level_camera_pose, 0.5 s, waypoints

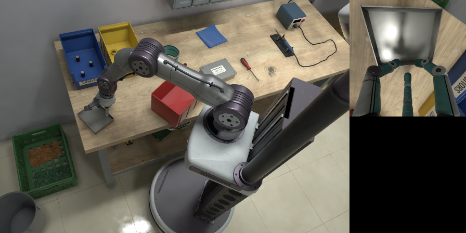R -167 1014 614, -16 98 7, -25 -11 96, 30, tips 0 -22 123, 19 11 123, -19 11 123. Camera 1052, 11 86 50, 99 -13 0
R458753404484598507475489596030t500500500i500500500m500500500

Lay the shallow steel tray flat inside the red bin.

R458759403484598507475489596031
